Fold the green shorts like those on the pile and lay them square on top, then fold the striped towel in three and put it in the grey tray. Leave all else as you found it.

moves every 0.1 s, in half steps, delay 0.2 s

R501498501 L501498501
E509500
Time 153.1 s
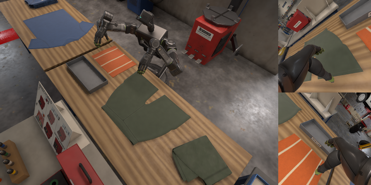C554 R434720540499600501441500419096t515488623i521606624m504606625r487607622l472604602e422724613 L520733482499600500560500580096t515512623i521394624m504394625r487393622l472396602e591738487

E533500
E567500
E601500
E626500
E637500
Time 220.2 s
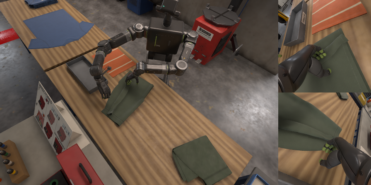C554 R448754431480597514566524429031t515524625i521569625m504569625r488569622l472570609e442710515 L502765471522597491588476458052t515487624i521420625m504420626r487419622l472417609e589712465

Rt500504499i500499500m500499500
R503496507t500505499i500497500m500499500 L503496501
R511486530503498501500t500498501i500501501m500501500 L498488501
R521476557503494501500t500495501i500503500m500503500r500502500l500502500 L496476502t500499500i500501500m499500500r500502500l500502500
R529474570502492499500t500490501i500506500m500505500r500504500l500504500 L501472502r500501500l500501500
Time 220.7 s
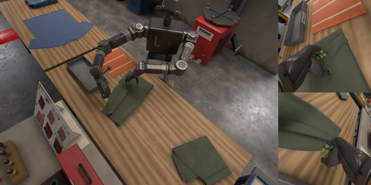C554 R448754432480597515566525429018t515532623i521565625m504566625r488568622l472570609e441710517 L502765470522597491588476458052t515487624i521420626m504420625r487419622l472417609e589711465

R532476573504494498500t500493501i500504500m500503500r500502500l500502500 L509474500t500498500i500502500m500502500r500502500l500502500
R535480574504494498500t500492501i500506501m500505501r500504500l500504500e473488558 L524480494500498504500t500494500i500503500r500505500l500505500
R538482575504492498500t500496501i500503501r500502500e475484557 L539486489501494508500t500498500m500502500r500502500l500504500e548496481
R543484577504492498500t500494500i500505500m500505500r500505500l500505500 L559494485505486515500t500496500i500503500m500502500r500505500l500505500
R550486579504492498500t500498500i500501500m500502500r500502500l500502500 L570500485507480521500t501485498i500509499m500505499r500505500l500504500
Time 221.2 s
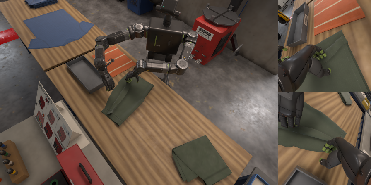C554 R455748450479597515570526433033t515523624i521571625m504571625r488572622l472574609e434708532 L504760470520598491588478459047t515483624i521422626m504421625r487423622l472421609e594709463

R560494581504490498500t500496500i500503500m500503500r500504500l500503500 L578506483508478523500t500496500i500505500m500505500r500504500
R565498583506486499500t500498500i500502500r500502500 L577508486508478523500t500498500i500504500m500505500r500503500l501502500
R567504582506484499500t500497500i500504500m500503500r500503500l500503500 L565514489508482518500t499503501m500504500
R568506579505484498500i500502500r500501500 L552518490506486515500t500496500i500503500m500501500l500501500
R569510577505482498500t500497500i500503500m500503500r500503500l500503500 L536520493502490510500t499500500i500501500m500502500r500501500
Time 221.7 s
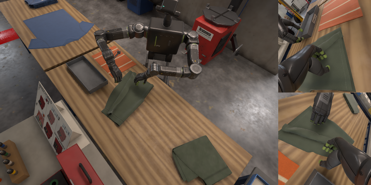C554 R470747470477596516576528442043t515518624i521576626m504576625r488577622l472578609e430705545 L521761465503600499597497475034t515477624i521429626m504427625r487428622l472426609e623717460

R570512574506482499500r500502500 L523520497501494508500t500497499i500503499l500501500
R567516569504484500500t500497500i500503500m500503500r500503500l501503500 L513522499501496508500t500502500i500499500m500502500e520512506
R559520559504484500500 L506520499501494506500i500499500e516512506
R551522547 L504514500500496504500
R547524536 L502510504
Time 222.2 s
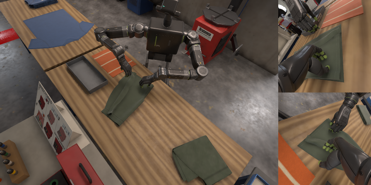C554 R487750489475595516584530455050t515515624i521579626m504580625r487580622l472582609e430705550 L528767464494600502598506482030t515475624i521431625m504430625r487429622l472427609e632722462

R537524525 L503508501
R530526513 L503510503t500501501
R524526505
R520526500 L503510501
R516526497 Lt501502501
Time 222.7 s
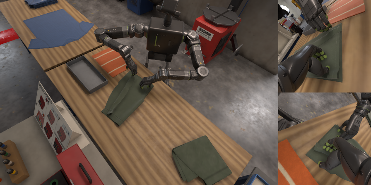C554 R497757496475595517586530458052t515514624i521580626m504580625r487581622l473583609e430708548 L528768464492600501598508483031t514475624i521430625m504430625r487429622l473427609e632723462

R515528494
R510522493
R505516498
R502512499
R501510502 Lt501503500
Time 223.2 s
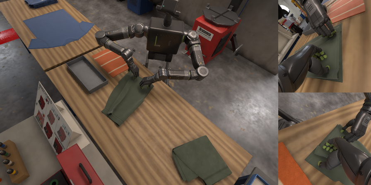C554 R500764495475595517586530458052t515514624i521580626m504580625r487581622l473583609e431711545 L528768464493600501598507483030t515475624i521430625m504430625r487429622l473427609e632723462

hold
R502500499
R502500499
hold
Lt500503501
hold
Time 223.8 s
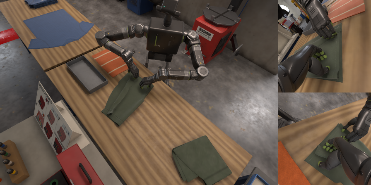C554 R500766495475595517586530458052t515514624i521580626m504580625r487581622l473583609e431712545 L528768464493600501598507483031t515476624i521430625m504430625r487429622l473427609e632723462

R496498502
R487498506
R480498509 Lt501503501
R478500510
R480500509
R480500509
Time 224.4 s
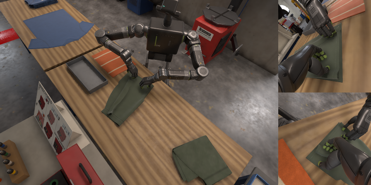C554 R496766496475595516586530458052t515514624i521580626m504581625r487581622l473583609e430709550 L528768464493600501598507483031t515476624i521430625m504430625r487429622l473427609e632723462

R480500509 Lt501504501
R480500509
R477500508
R477500508
R480500509i500499500m500499500
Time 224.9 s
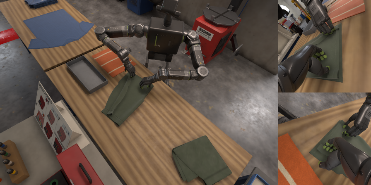C554 R491766499475595516586530458053t515514624i521581626m504581625r488581622l473583609e429706556 L528768464493600501598507483031t515476624i521430625m504430625r487429622l473427609e632723462

R481500511
R478500510i500499499
R475500509
R478502510m500499500
R480502509i500498500
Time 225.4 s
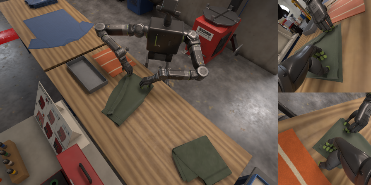C554 R485766501475595516586529458052t515513624i521581625m504580625r488581622l473583609e429701562 L528768464493600501598508483031t515476624i521430625m504430625r487429622l473427609e632723462

R480500509
R479498507 Lt501504501
R485498506i500501500
R495498502
R500498500
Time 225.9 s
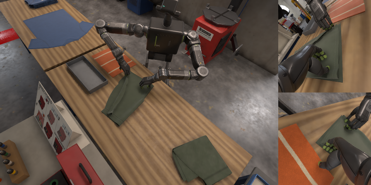C554 R479766504475595517586530458051t515513624i521579625m504580625r488581622l473583609e429698567 L528768464493600501598507483031t515476624i521430625m504430625r487429622l473427609e632723462

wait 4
R501500497
Rm500501500
R501500497
hold
hold
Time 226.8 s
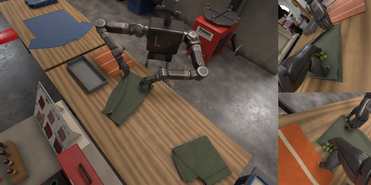C554 R479767503475595517586530458052t515513624i521580625m504581625r488581622l473583609e429698567 L528768464493600501598507483031t515476624i521430625m504430625r487429622l473427609e632723462

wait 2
R504496485500496500500
R506494469500494500500
R506494458499494503500 Lt501505501
R503494457499494503500
R501494458499494503500
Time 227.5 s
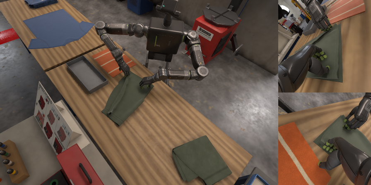C554 R479766498474595516587530460052t515513624i521580625m504581625r488581622l473583609e429702562 L528768464493600501598507483031t515476624i521430625m504430625r487429622l473427609e632723462

R496496456499494503500
R492498453499494503500m500499500e503514462
R487498451496496502500
R483498451496496502500
R481500452496496502500
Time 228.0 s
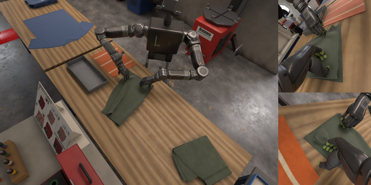C554 R477765486472595513588531465052t515513624i521580625m504580625r488581622l473583609e430706552 L528768464493600501598508483031t515476625i521430625m504430625r487429622l473427609e632723462

R478500451
R478498451496498502500
R479496452495498502500
R482496453
R482498455494500501500
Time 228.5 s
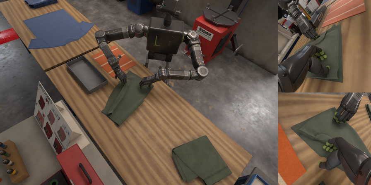C554 R471766474471595510589531466052t515513624i521580625m504580625r488581622l473583609e431710544 L528768464493600501598507483031t515476625i521430625m504430625r487429622l473427609e632723462

R483498457494500501500
R484498459495500502500
R484498459495500502500
R483498457494500501500
R484498454494502501500
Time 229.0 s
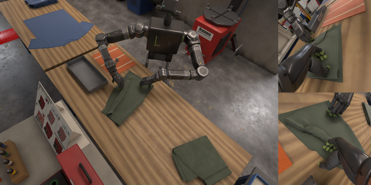C554 R466766462470595505588530464052t515513624i521580625m504580625r488581622l473583609e433713537 L528768464493600501598507483031t515476625i521430625m504430625r487429622l473427609e632723462

R485498452494504501500
R488496453
R488496453494502501500e511500467
R489496455494502501500
R492498473496502502500
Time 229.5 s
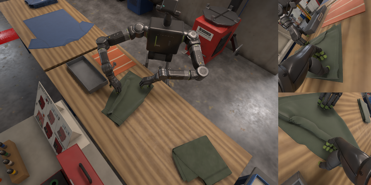C554 R462765449470595502588528461052t515513624i521580625m504580625r488581622l473583609e436714529 L528768464493600501598507483032t515476625i521430625m504430625r487429622l473427609e632723462

Lt500504500
hold
hold
hold
Lt500503501i500501500r500502500l500502500
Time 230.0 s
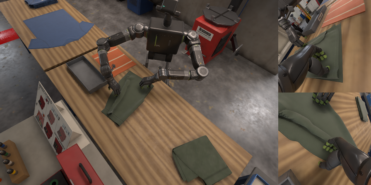C554 R461765446469595501587528460052t515513624i521580625m504580625r488581622l473583609e437714527 L528768464493600501598507483032t515477624i521430625m504430625r487429622l473427609e632723462

Lt500496500i500503500m500501500r500506500l500506500
Lt501490498i500506499m500503499
Lt501487497i500507498m500504499
Lt501491499i500504499r500503500l500503500
Lt500499500i500501500m500501500
Lt500503502i500499501r500502500l500503500
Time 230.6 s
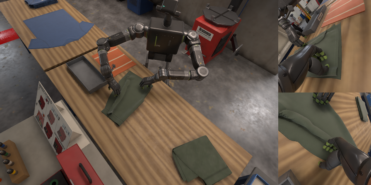C554 R461766446469595501587528460052t515513624i521580625m504580625r488581622l473583609e437714527 L528768464493600501598507483017t516467622i521436624m504433624r487435622l472433609e632723462

R501494502 L504506505t500504502r500502500
R502486504 L506498508t500505502i500499501m500501501
R503476507 L509490509r500502500l500502500
R507472512 L507484506t500504501m500502500r500502500
R513472514 L504480498i500501500m500502500r500502500l500502500
R519474513 L496478482501502502500t500501500i500499500m500501500r500499500l500499500
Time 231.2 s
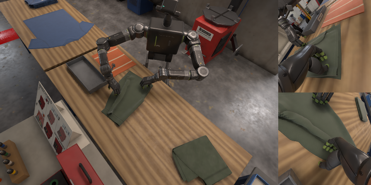C554 R461763447469595501587528460052t515513624i521580625m504580625r488581622l473583609e436713528 L528767465493600502598507483021t515471624i521435625m504434625r487439622l472437609e633722462

R524476515t500503500i500497500m500497500r500497500l500497500 L489478465502504504500t500502500m500499500r500495500l500495500
R532480519506504499500t500505500m500499500 L482482449501508508500i500497500m500497500r500493500l500493500
R543484523513508501500t501514498i500493500m500497499r500494500l500494500 L476486436503512512500t500500501i501500500m500499500r500496500l500496500
R552490523516510502500t500503500i500497500m500496500r500496500 L473492429504514514500t500499500i500501500
R555496526516510502500t500505499i500497500m500497500r500495500l500494500 L474494426502514514500t500498500m500502500r500501500
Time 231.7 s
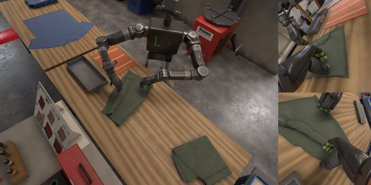C554 R467757451470595504587529459047t515517624i521578625m504578625r488578622l473580609e436712528 L525762456489599503597511479025t515473624i521434625m504433625r487434622l472432609e629722462

R552500528518510501500t501515497i500491499m500494499r500496500 L477500438501510513500
R547502527518510501500t500501500i500496500m500497500 L480502450501506508500
R543506523t500506500i500497500m500497500 L486508464
R538512521t501515496i499491498m500494499 L494514476498502501500
R530518519t499495501i500501500m500499500 L499518487e487500501
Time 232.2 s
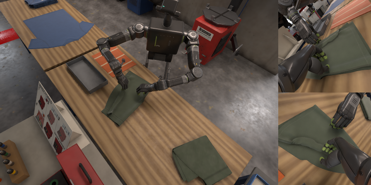C554 R479757457470593520582536457027t516529623i521569625m504572625r488572622l473574609e438713523 L518762440480598508593521471021t515471624i521435625m504435625r487435622l472432609e618725462

R523520516i500503501m500500501 L500518496
R516522512 L500512500
R513524510t500494501 L501508502
R510520507 L503506501
R506514504 L503506501
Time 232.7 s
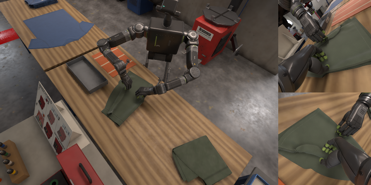C554 R486763461470593521582536457032t515524624i521571625m504571625r488572622l473574609e438715524 L517767438480598507593521470021t515471624i521435625m504435625r487435622l472432609e616725463

R503512501
R498510501
R489506505
R480502509e489490516
R473500514 Lt500501500
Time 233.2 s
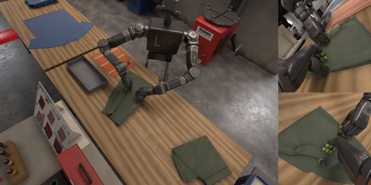C554 R486767462470593521582536457033t515523624i521571625m504571625r488572622l473574609e438716525 L518767437480598507593521470020t515470624i521435625m504435625r487435622l472432609e616726463

R471500513m500501500
R472500515 Lt499502501
R472500515
R472498515
R470498516
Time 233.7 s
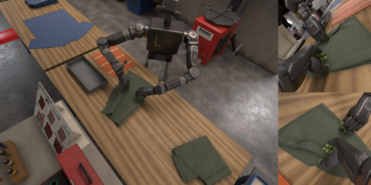C554 R479767465470593520583536457034t515523624i521571625m504571625r488572622l473574609e435714531 L517767437480598507593521470020t515470624i521435625m504435625r487435622l472432609e616726463

R470498516i500499500
R472498515 Lt499503500
R471498513
R469500514m499500501
R468500512
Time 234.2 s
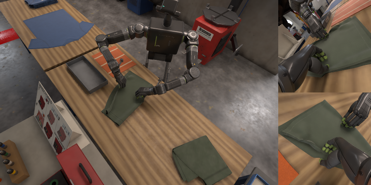C554 R472766468470593520583536457034t515523624i521571625m504571625r488571622l473574609e433712537 L517767437480598507593521470020t515470624i521435625m504435625r487435622l472432609e616726463

R470498511
R474496511
R477498512
R484498509m501499499 Lt500503501
Ri500501500
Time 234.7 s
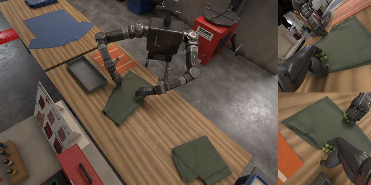C554 R463767471470593521582536457033t515523624i521570625m503572626r488571622l473574609e432710542 L517767438480598507593521470021t515471624i521435625m504435625r487435622l472432609e616726463

hold
hold
R507472497
R514450492
R516446486497502499500
